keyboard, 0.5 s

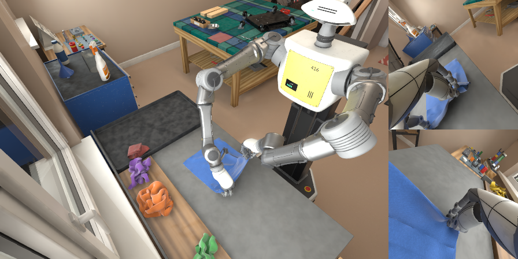R 90 1032 569, -2 100 3, 56 4 -83, 0, tips 17 41 135, 27 54 136, 7 58 137, -11 51 131. L 223 937 709, -1 100 0, 62 1 -79, 0, tips 17 -42 135, 25 -58 136, 6 -56 137, -11 -51 132. Base. Camera 1061, -5 72 70, 100 7 0

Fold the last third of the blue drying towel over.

R> a5 r28 w1 k1 l1
